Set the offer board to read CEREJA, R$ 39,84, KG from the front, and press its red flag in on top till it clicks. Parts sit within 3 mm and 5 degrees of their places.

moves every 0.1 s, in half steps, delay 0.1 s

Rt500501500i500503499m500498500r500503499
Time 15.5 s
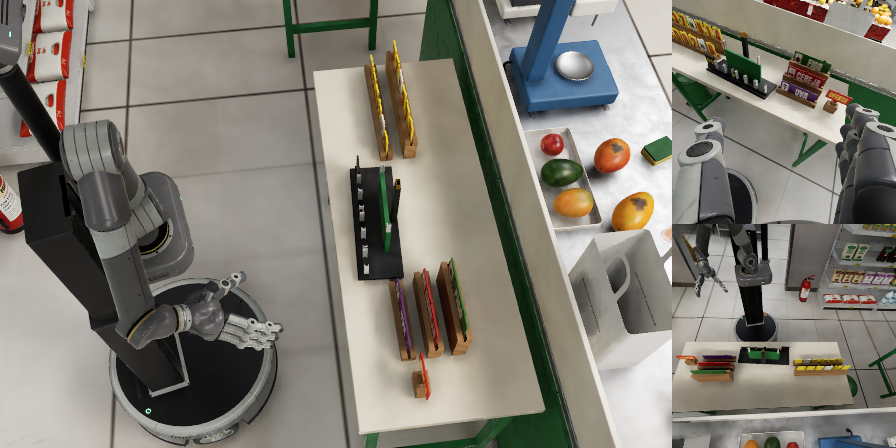C560 R445866406578552535548488413152t500408676i530590678m500590678r470590678e384746434

Rt500491495i500512494m500500499r500512494
Rt500507502i500512494m500487504r500512494
Rt500511504m500487504
Rt500513505i500504498m500487504r500504498
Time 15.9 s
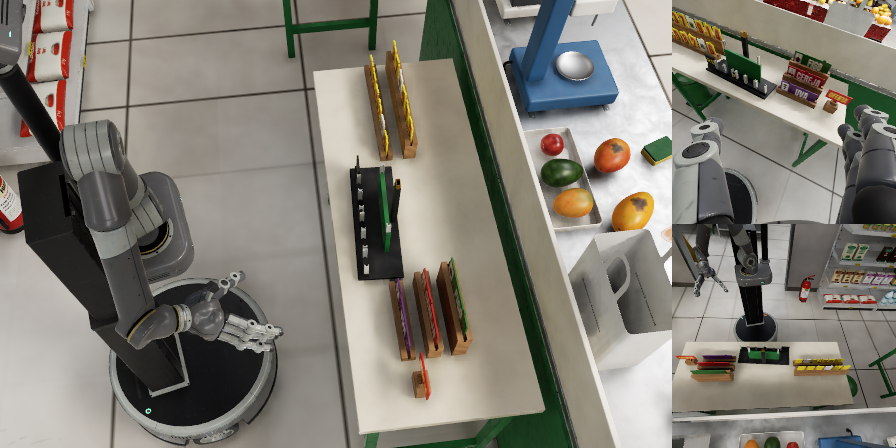C560 R445866406578552535548488413146t500411677i530601673m500580681r470601673e384746434

Rt500510504m500486503
Rt500507503m500486503
Rt500504501m500486502
Rm500486501
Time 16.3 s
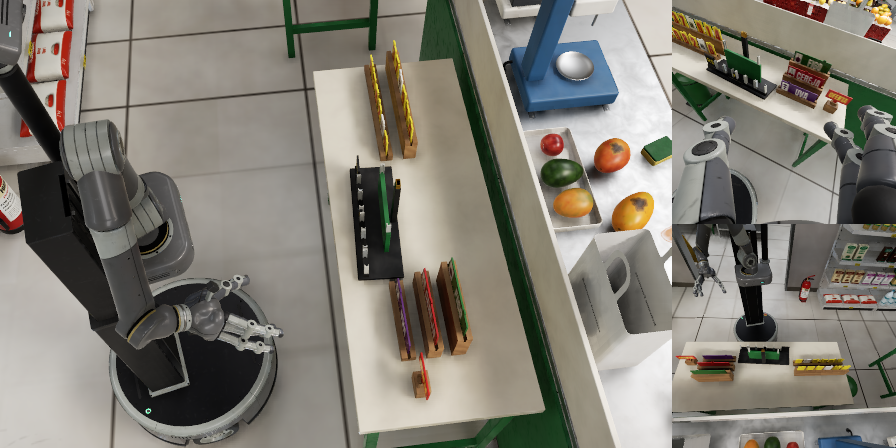C560 R445866406578552535548488413120t500421681i530603672m500564685r470603672e384746434

Rt500501500m500486501
Rt500503500m500486500
Rt500504501m500486500
Rm500486499
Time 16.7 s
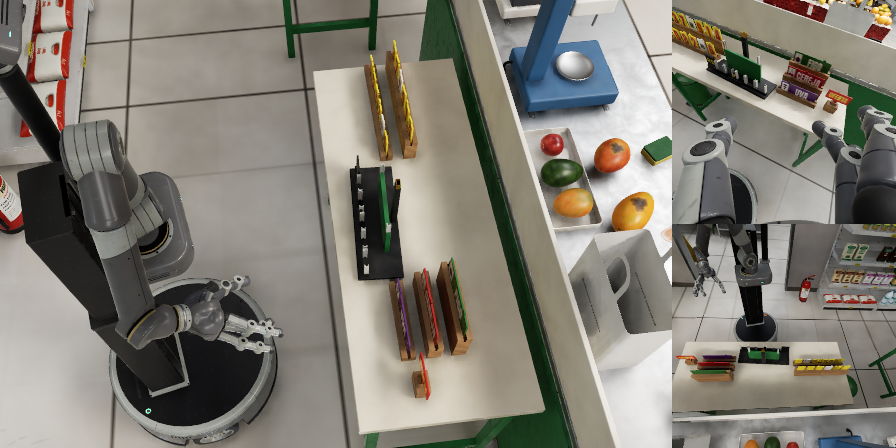C560 R445866406578552535548488413099t500424681i530603672m500546685r470603672e384746434

Rt500505501m500487499
Rm500487498 B500500502
Rt500505500m500487498 B501500506
Rt500506500m500487497 B502500513
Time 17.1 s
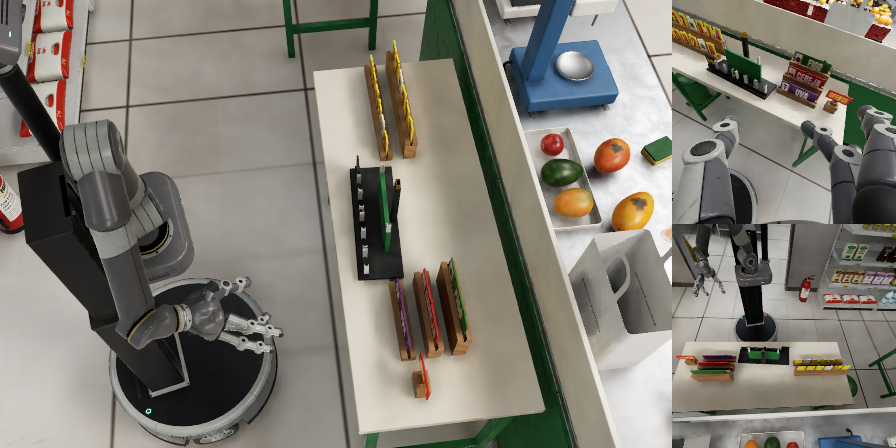C560 R446866406577552536548488413079t500428682i530603672m500530683r470603672e384746434

Rt500507500m500487497 B502500520
Rt500507500m500487497 B503500526
Rt500508499m500488496 B504500532
R501500501t500508499m500488495 B505500537
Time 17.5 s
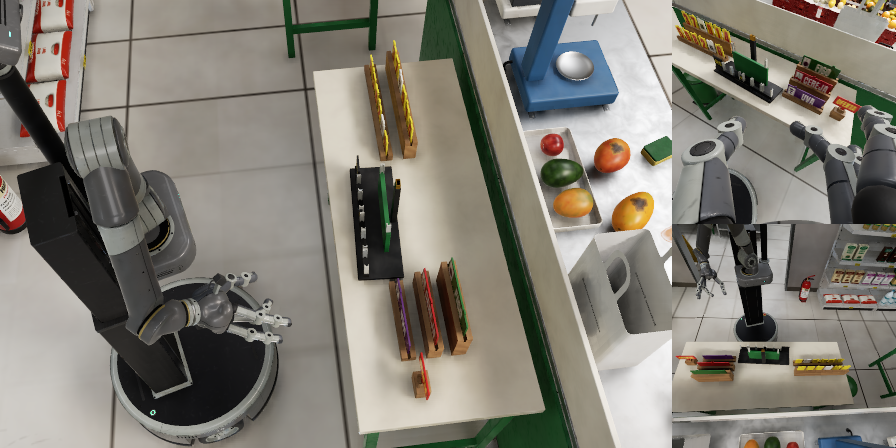C560 R450866414574552542555488417054t500437682i530603672m500514679r470603672e387746437

Rt500508499m500488495 B505500543
Rt500508499m500490496 B506500548
Rt500508498m500493496 B507500554
Rt500508498m500496497 B507500558
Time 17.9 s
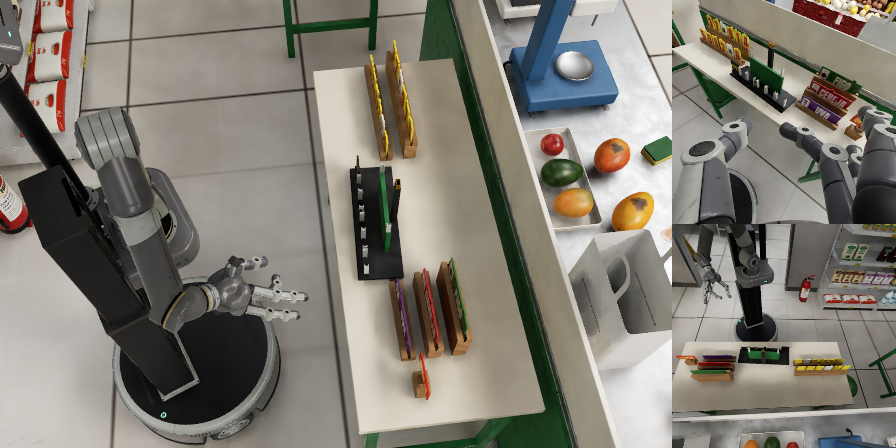C560 R457866429567552552566488426032t500446680i530603672m500502673r470603672e391746442

Rt500508498m500497497 B507500563
R499500501t500508497m500497497 B508501567
Rt500508497m500497497 B509501570
Rm500498497 B509501573
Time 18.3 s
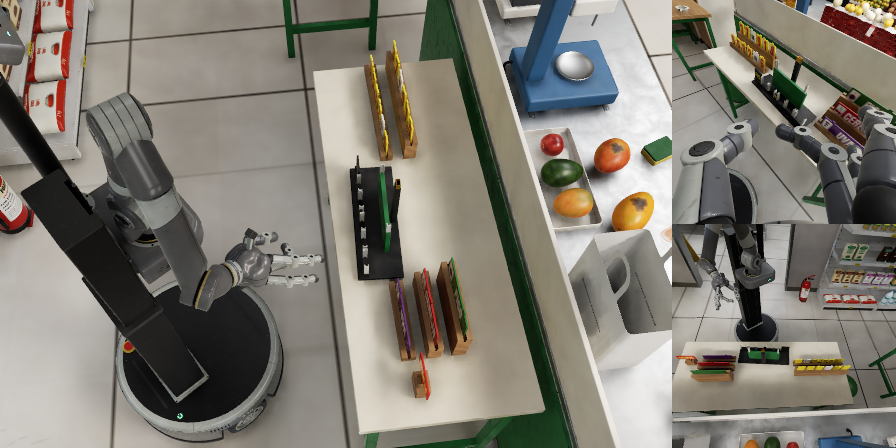C560 R463866451555552565580488441018t500456677i530603672m500498670r470603672e395746451

Rm500498498 B509501576
B510501579
B510501581
Rm500500499 B510501582
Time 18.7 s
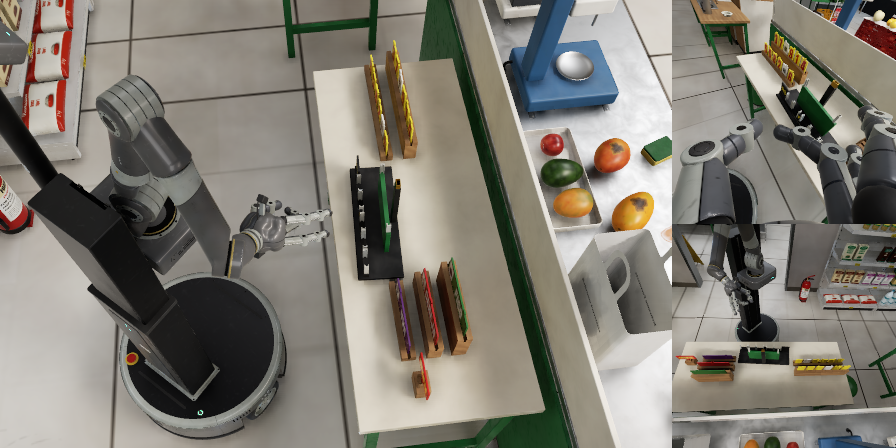C560 R464866478538552576592488462014t500459676i530603672m500496668r470603672e398746461

B510501582
B510501583
B510501583
B510501582
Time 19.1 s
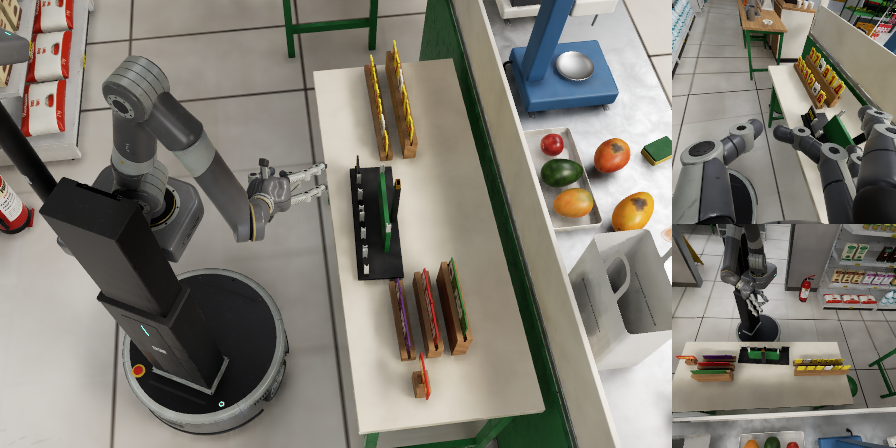C560 R457866506517552583598488487014t500459676i530603672m500496667r470603672e398746473

B510501581
B510501580
B510501578
B509501575
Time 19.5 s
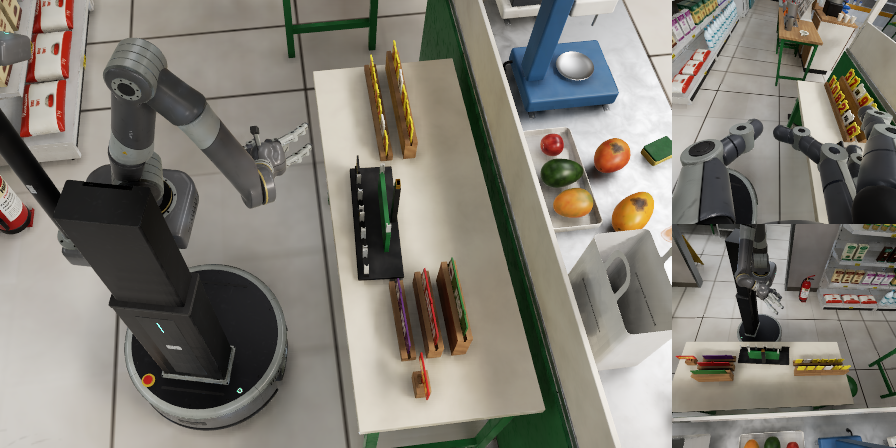C560 R445866531496552585599488512014t500459676i530603672m500496667r470603672e396746484

B509501572
B509501569
B508501565
B507501561
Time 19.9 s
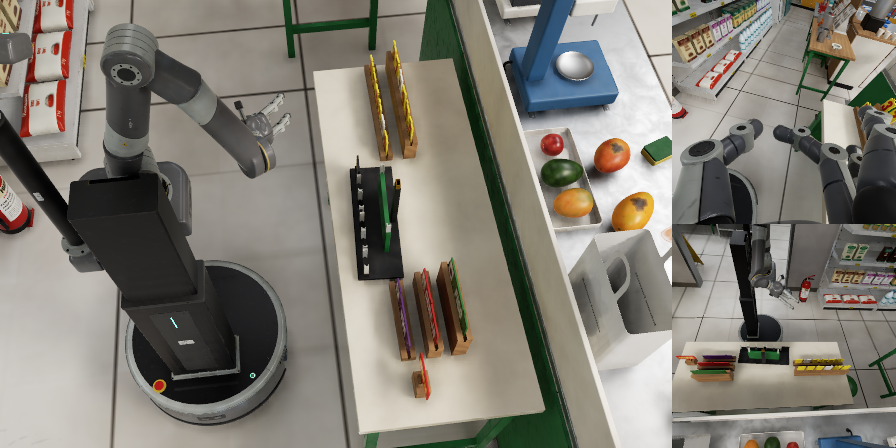C560 R429866549478552582594488533014t500459676i530603672m500496667r470603672e391746493

B506501557
B506501551
B506501546
B505501541
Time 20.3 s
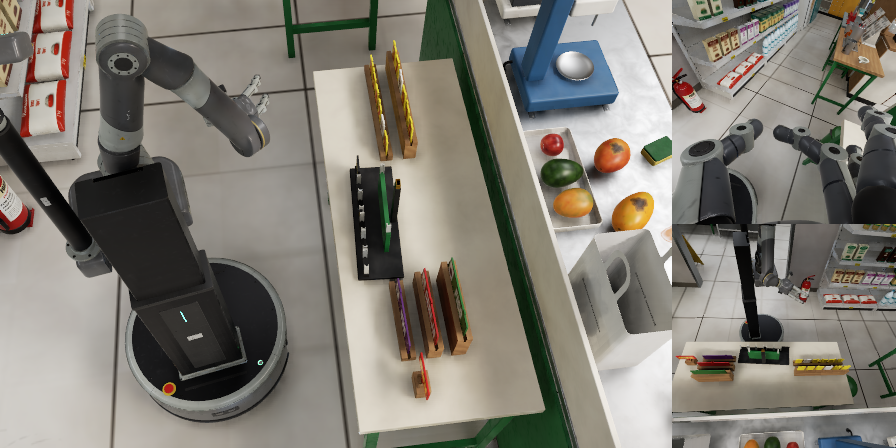C560 R415866560465552578587488547014t500459676i530603672m500496667r470603672e387746499

B504500535
R501498499 B503500529
B503500524
B502500518
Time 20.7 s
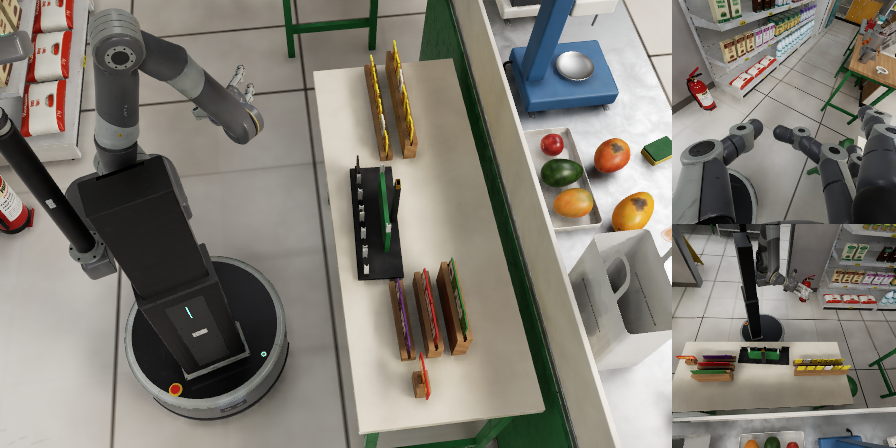C560 R406866566458552574582488555014t500459676i530603672m500496667r470603672e383746502

R501500499 B501500511
R501500499
B502500498
B505500490
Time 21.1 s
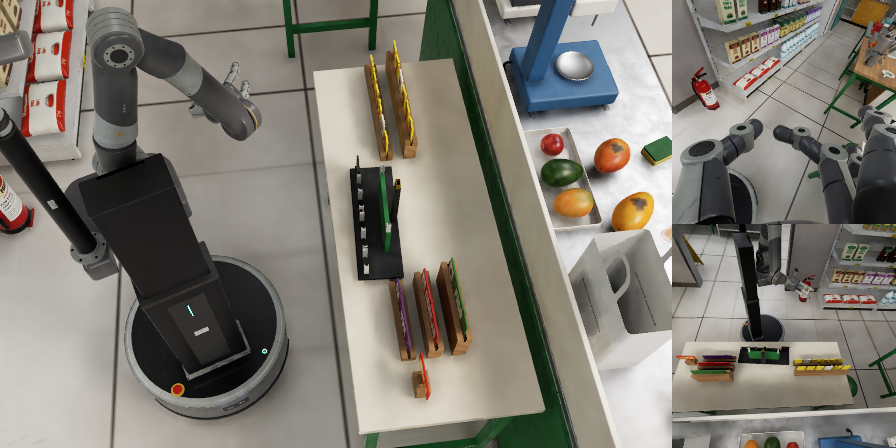C560 R405866567457552573581488557014t500459676i530603672m500496667r470603672e383746503

B509500481
B513500472
B517500464
R501500501 B520500457
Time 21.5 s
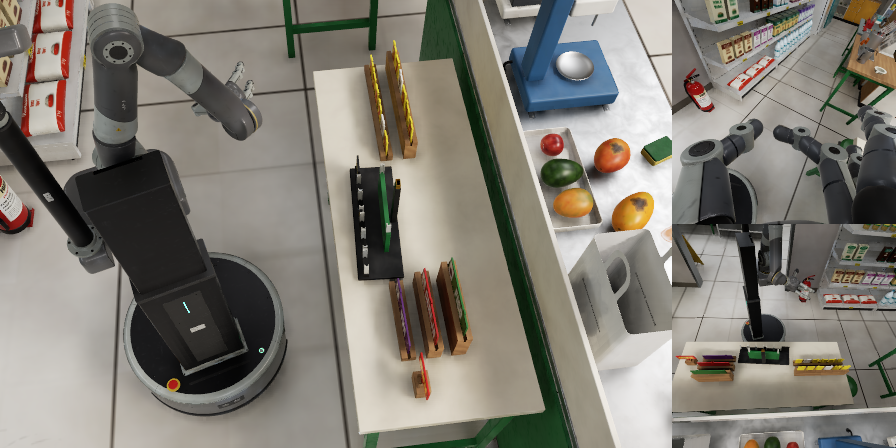C560 R409866569462552576585488551014t500459676i530603672m500496667r470603672e383746507

B523499450
B526499443
B530498438
R500502500 B532498433
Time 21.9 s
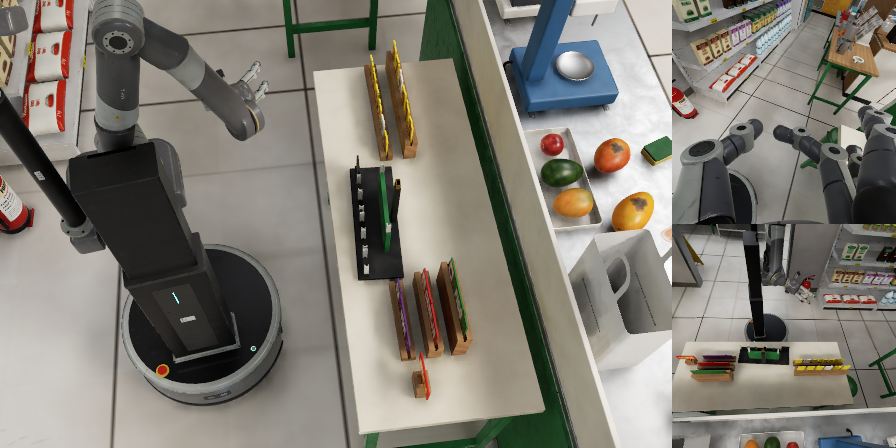C560 R420865572475552581592488536014t500459676i530603672m500496667r470603672e384746515

B534498429
R501500499 B536497425
B538497420
B539497420
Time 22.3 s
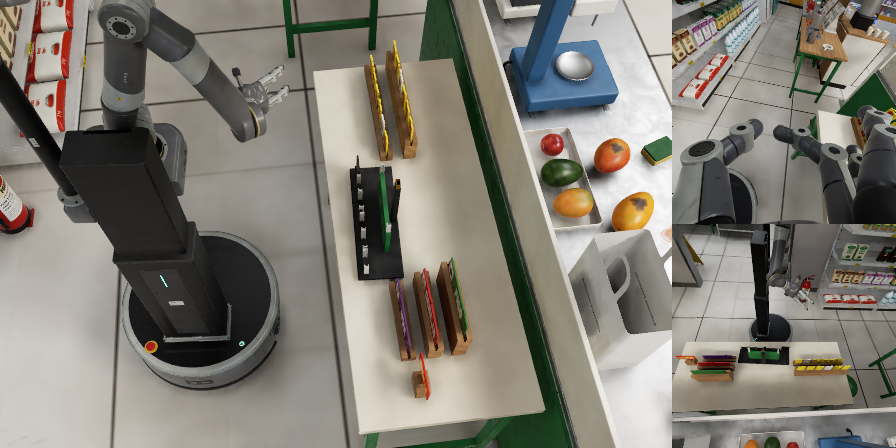C560 R435866572494552585598488514014t500459676i530603672m500496667r470603672e387746525

B540497418
B541497417
B541497418
B540496418
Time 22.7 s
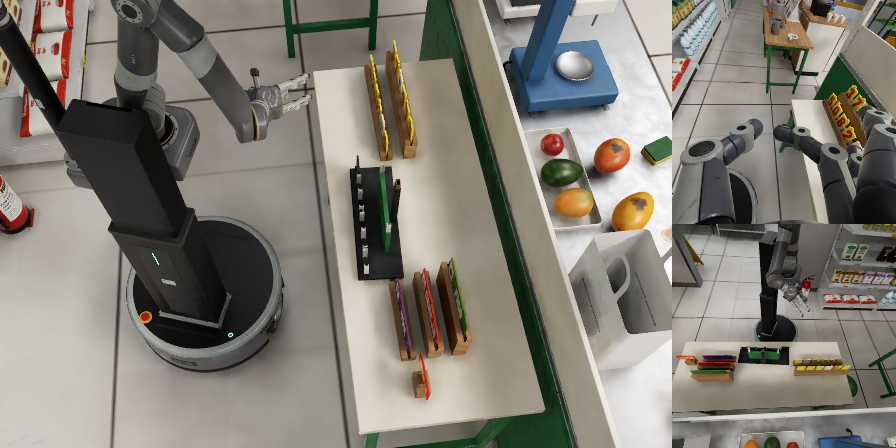C560 R452866570515552584599488490014t500459676i530603672m500496667r470603672e393746536

B539496419
B538497425
B537497428
B535497430
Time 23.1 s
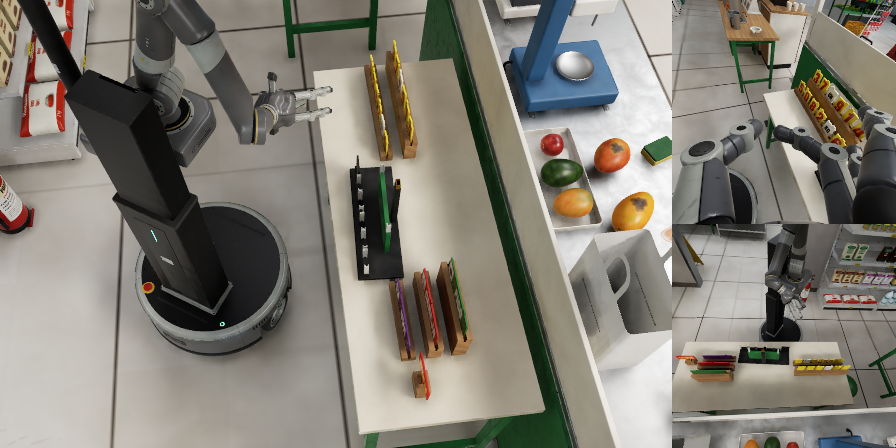C560 R466866564535552578593488466014t500459676i530603672m500496667r470603672e402746545

B532497435
B530497441
B527498447
B524498454
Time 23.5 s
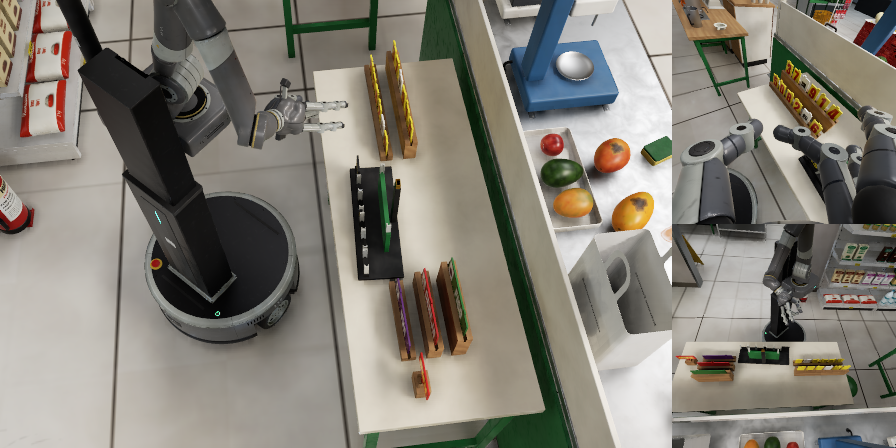C560 R477866556549552570585488449014t500459676i530603672m500496667r470603672e410746550

B521498459
R500500500 B518499466
B514499473
R499500501 B510499479
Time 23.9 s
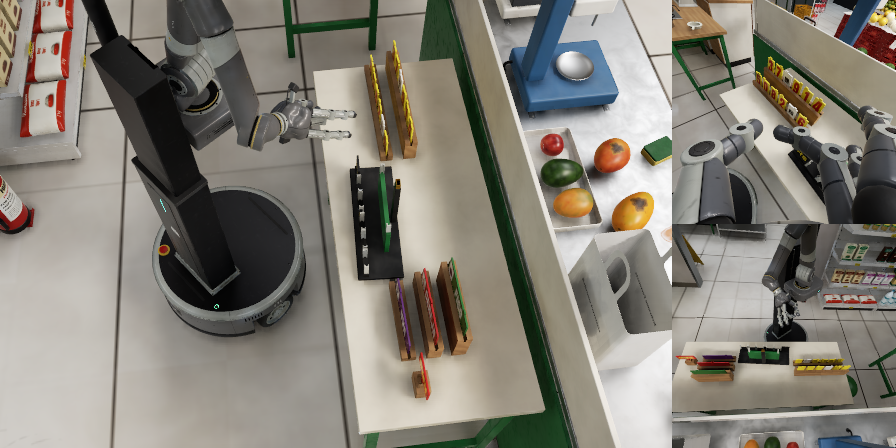C560 R483866551556552564579488440014t500459676i530603672m500496667r470603672e415746552

B506499486
R499498501
hold
R500500500
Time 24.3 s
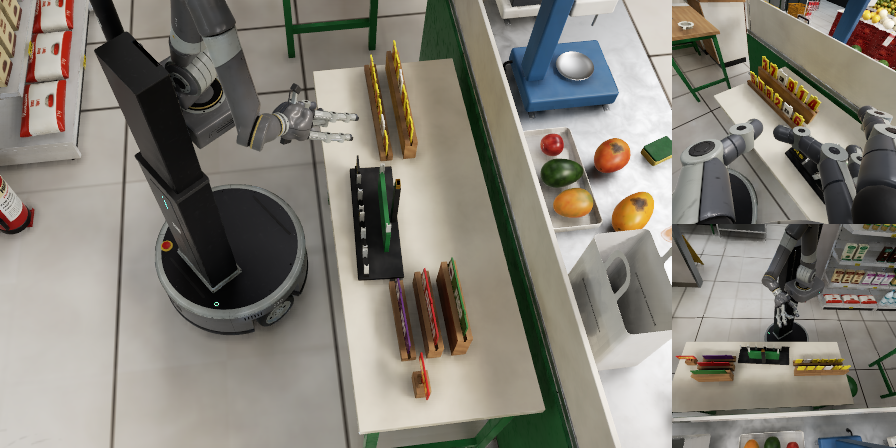C560 R483866551558552563578488438014t500459676i530603672m500496667r470603672e416746553

hold
hold
hold
hold
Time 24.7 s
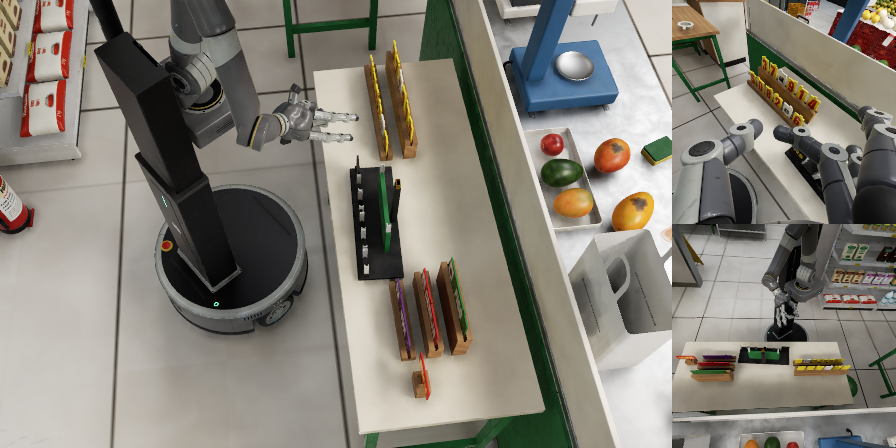C560 R483866550558552562578488438014t500459676i530603672m500496667r470603672e416746553

R511506483 B500500500
R522510463500502500500
R532516443501510501500
R538520431501522501500
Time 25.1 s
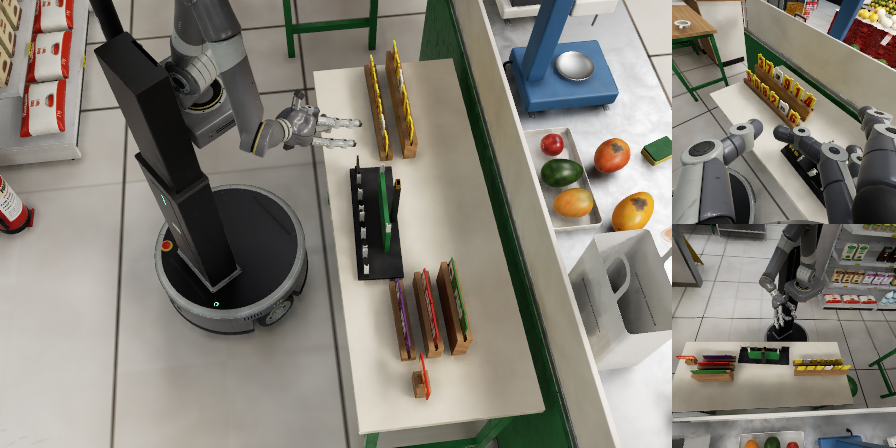C560 R488868543560552561576489436014t500459676i530603672m500496667r470603672e422749549

R538520428501530501500
R538518431501536501500
R535516437503538503500
R531514444503538503500
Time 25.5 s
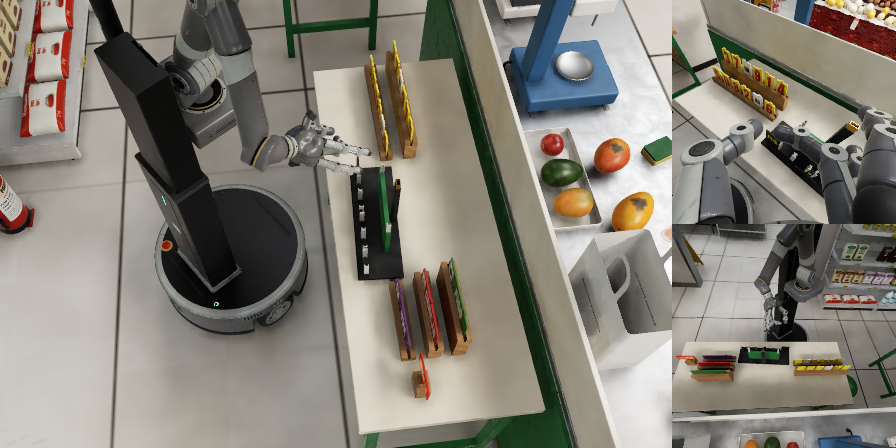C560 R497872527572552546558492419014t500459676i530603672m500496667r470603672e429752544

R528514447500538503500
R527514448500538503500
R527514451501538501500
R527514454501538501500
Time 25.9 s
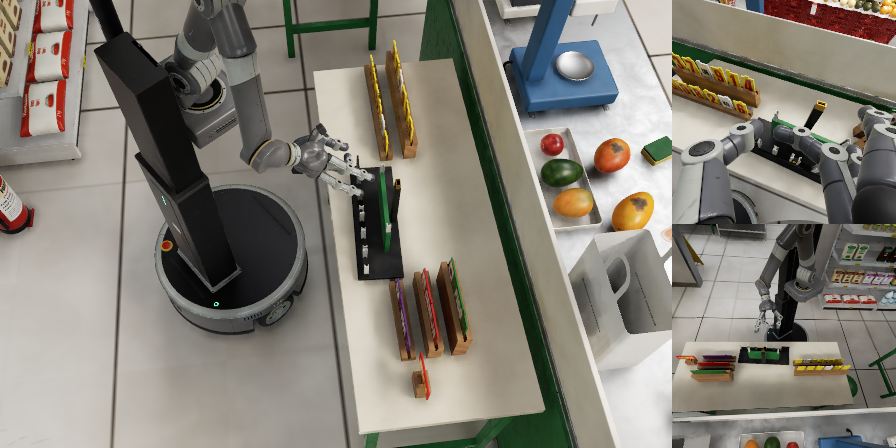C560 R503875515581553526534494406014t500459676i530603672m500496667r470603672e432753544

R526514455501538501500
R526512458503538500500
R526512458503538500500
R524512460501538501500
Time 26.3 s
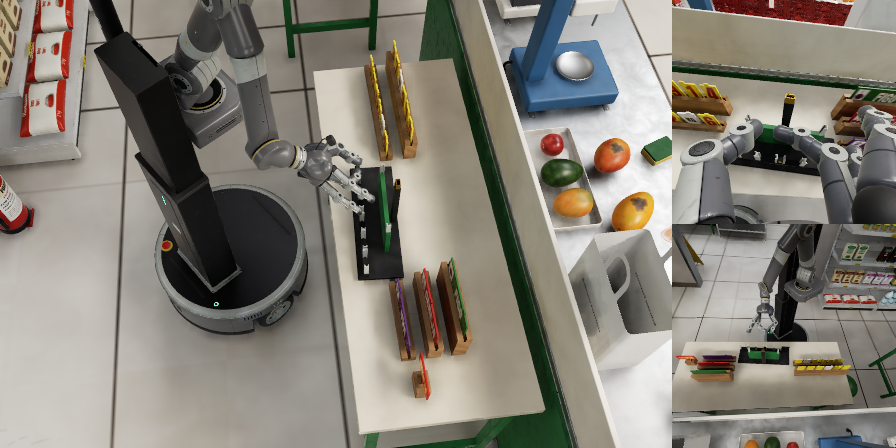C560 R510878505585553505507497400014t500459676i530603672m500496667r470603672e436754546

R524514460503538500500
R523514458503538500500
R524512457503538500500
R524512460503538500500
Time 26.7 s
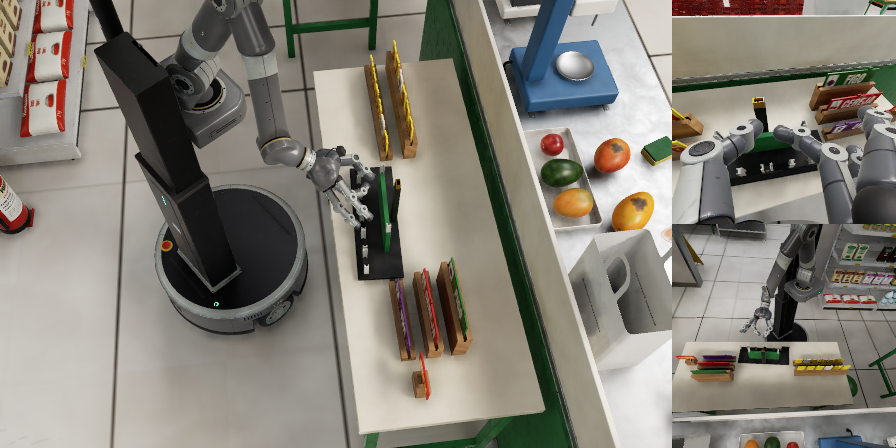C560 R515881495583553483480500402014t500459676i530603672m500496667r470603672e441756548

R526514461503536500500
R527514460503538500500e530514518
R526514458503538500500
R524514460503536500500
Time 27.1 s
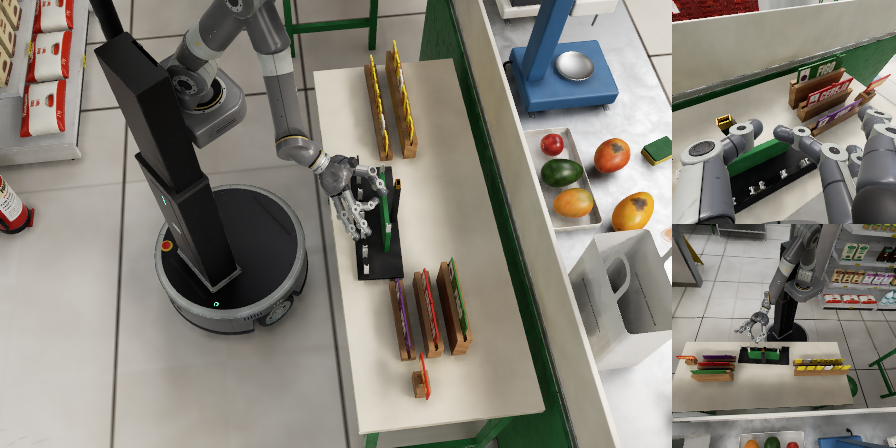C560 R521885486575554463454503411014t500459676i530603672m500496667r470603672e448759552

R524512463501534499500
R524512463501534499500e546526538
R520514467503530500500e561538563
R516512474503524500500e569550587
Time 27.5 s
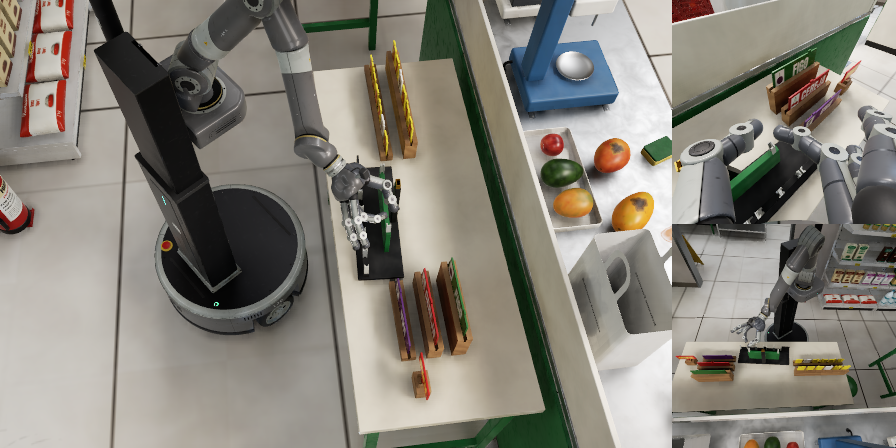C560 R526888477565555448435506425014t500459676i530603672m500496667r470603672e459766560

R516506480500520500500e566556593
R515502478499518499500e559560586
R518506470499522499500e560574585
R524512460501530499500e563594585
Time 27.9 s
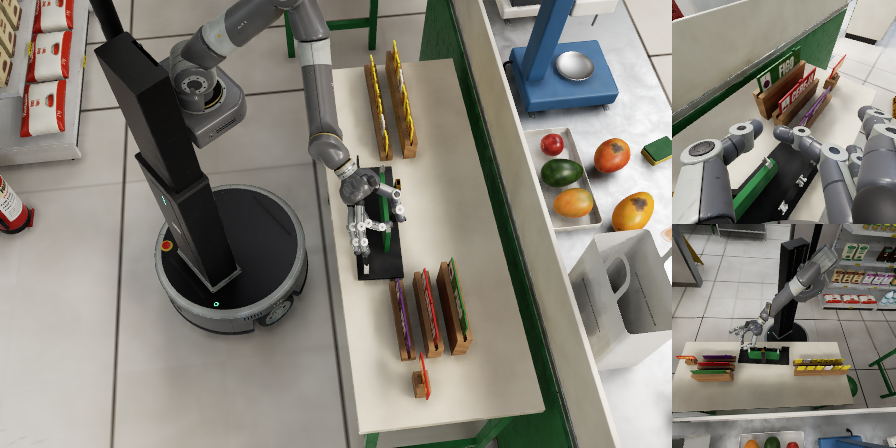C560 R529890471557555439424506435014t500459676i530603672m500496667r470603672e472779578

R534512452500534497500e560602571
R537512447500536497500e552598547
R539516438500536497500e544588514
R542518430500536497500e539574482
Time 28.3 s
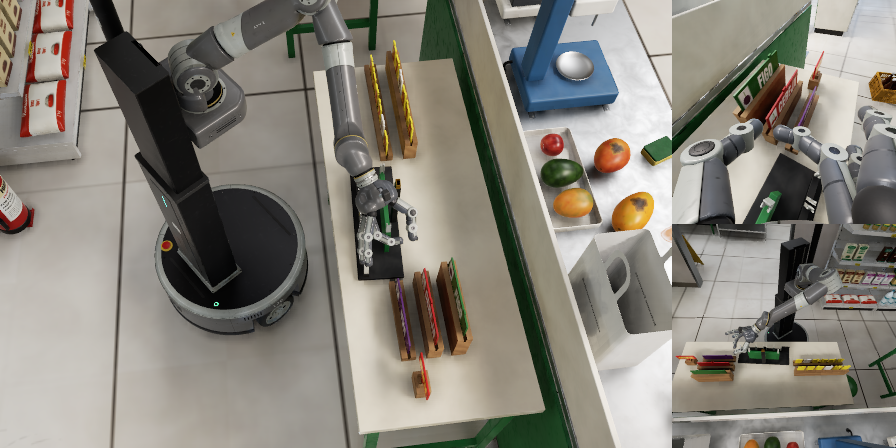C560 R537893459541555427411509456014t500459676i530603672m500496667r470603672e483798586

R546518422500534497500e534560452
R546518420500522497500e525544430
R539520427501510499500e518534423
R530520440500504500500e511526436
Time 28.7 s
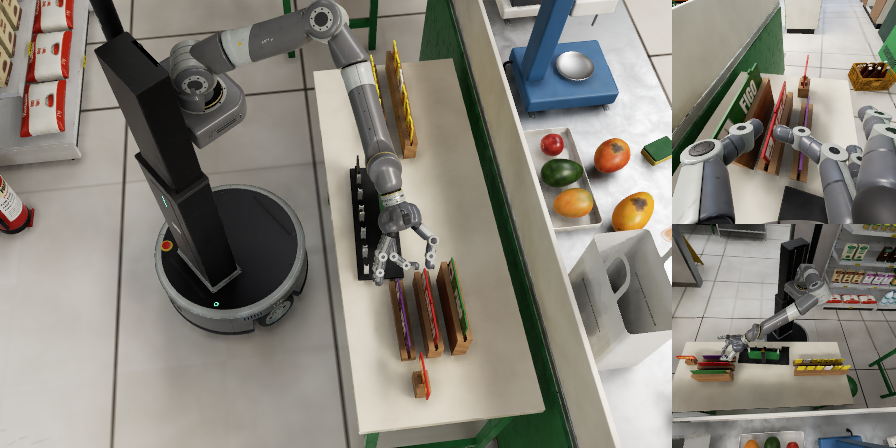C560 R547897442529555422404511472014t500459676i530603672m500496667r470603672e489808572

R522520460e509526456
R511520483e507522479
R501516496e504514496
Re503508500
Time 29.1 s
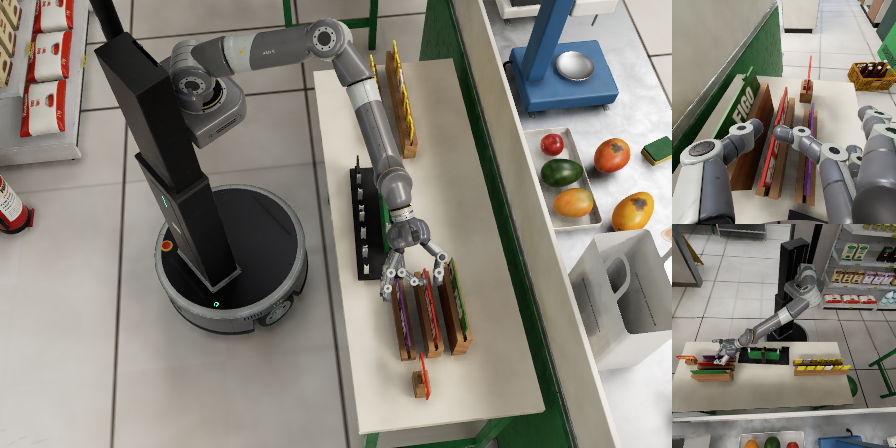C560 R550902437528555421404510473014t500459676i530603672m500496667r470603672e490813566

hold
hold
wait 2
R501516499
R501534496
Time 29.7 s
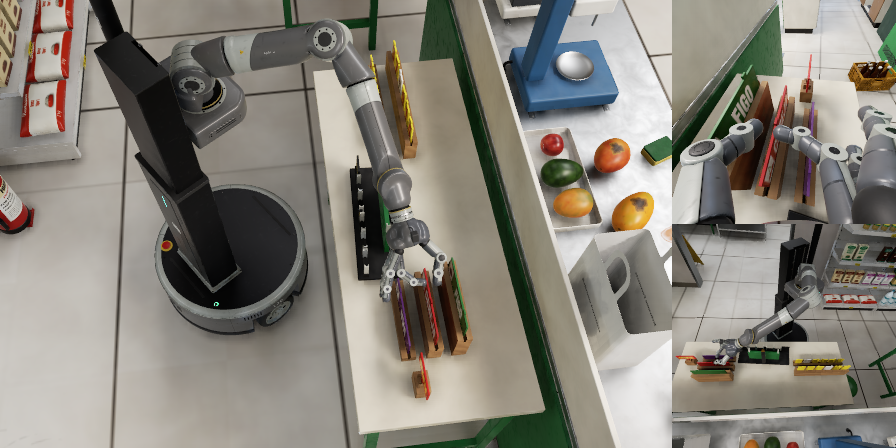C560 R550902437528555421404511473014t500459676i530603672m500496667r470603672e491814566

R501542496500500497500
R501542499
R501540501
R501534501
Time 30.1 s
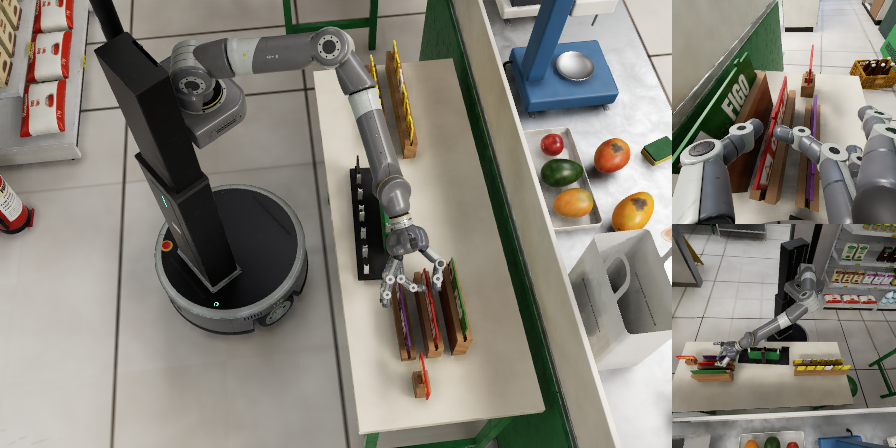C560 R550911436529555422404512473014t500459676i530603672m500496667r470603672e493823566

R504524501
R504514501
hold
R500502500
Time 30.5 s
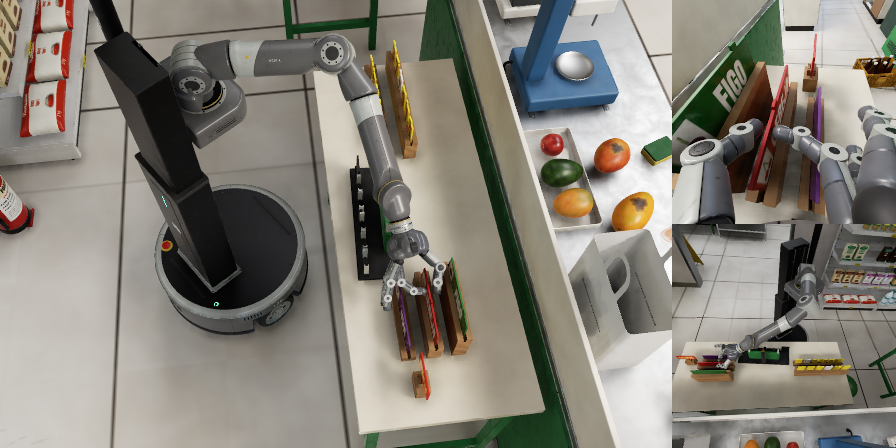C560 R551916436529555421404512473014t500459676i530603672m500496667r470603672e493827566

hold
hold
Rt500512500m500494495
Rt500514500m500490493
Rt500519496m500490493
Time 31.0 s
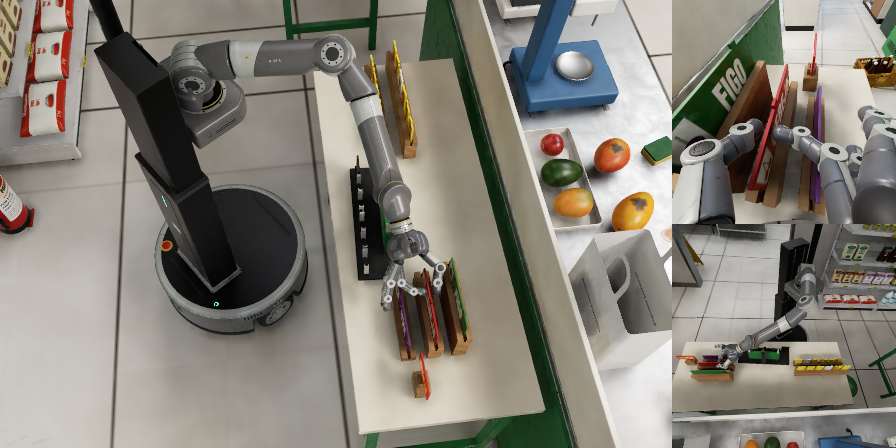C560 R551916436529555421404512473005t500464676i530603672m500493664r470603672e493827566

Rt500520495m500491493
Rt500522492m500491492
Rt500523491
Rm500489492
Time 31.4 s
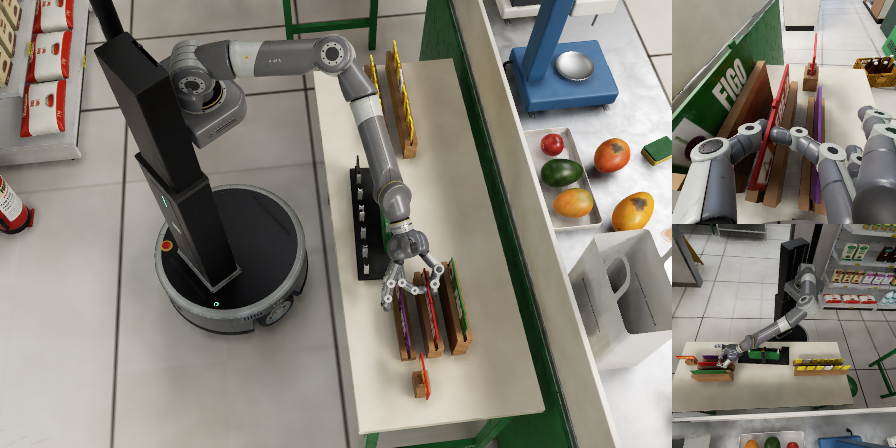C560 R551916436529555422405512473000t500472676i530603672m500493663r470603672e493827566

Rm500488492
Rt500520492m500487492
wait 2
R499478499
R499458501
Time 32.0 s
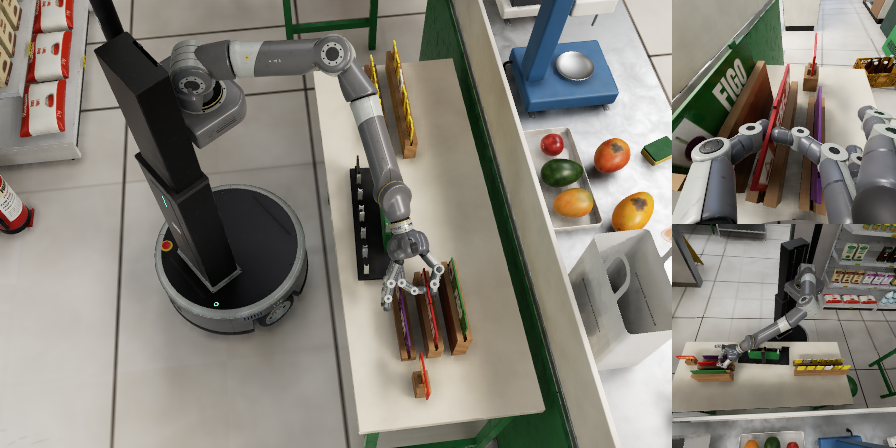C560 R551916436529555421404512473000t500472675i530603672m500494663r470603672e493826566

R490446513
R484444529
R477442550497502500500
R466440567
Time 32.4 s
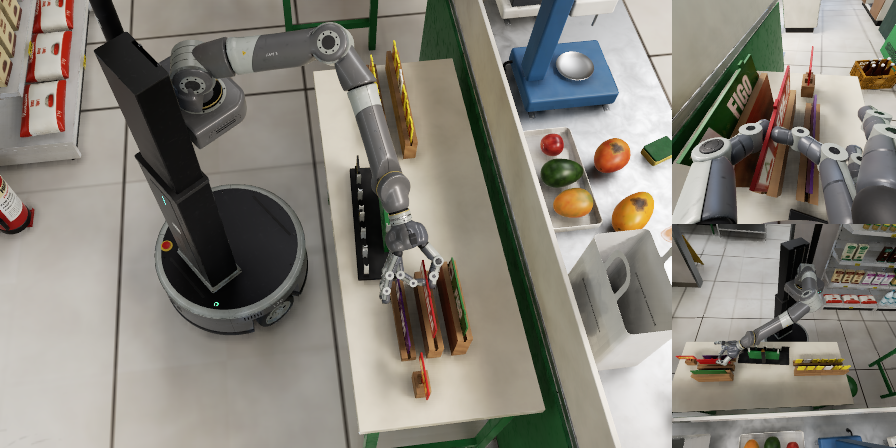C560 R549904440529554421405512473000t500473675i530603672m500494663r470603672e491815574

R461444582496504502500
R458452585496504502500
R459460590494504500500
R457464592493506502500
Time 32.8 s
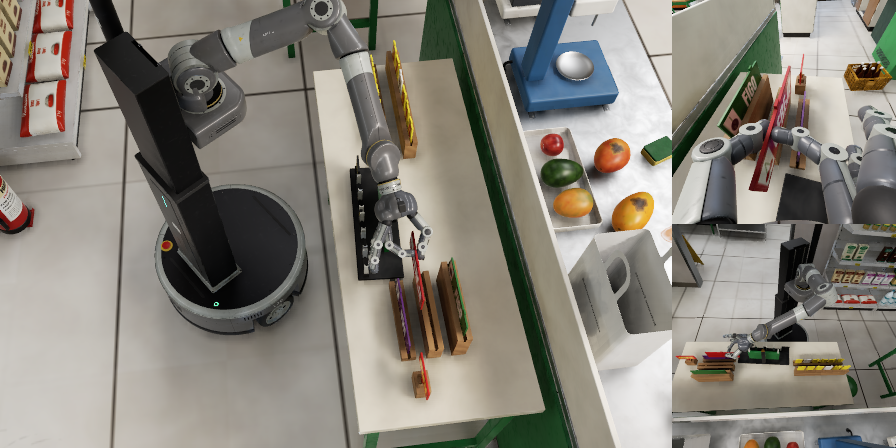C560 R540892458528552419404511474000t500473675i530603672m500494663r470603672e484807596

R460470594493506502500
R462474596493504502500e450480590
R464478599493504502500e444474582
R465480610493506502500e433470585
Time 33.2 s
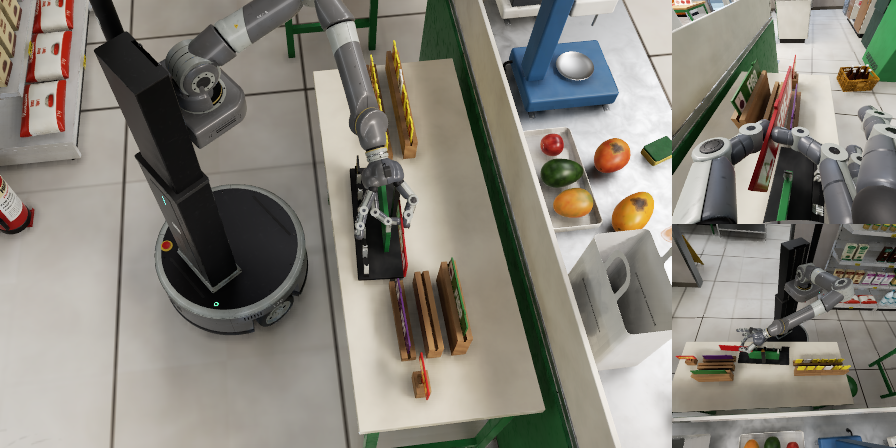C560 R531886478525549417403509476000t500473675i530603672m500494663r470603672e474803616

R469482611e431470573
R474488603496504502500e435460551
R483492594496504502500e440458537
R490494589e448466528
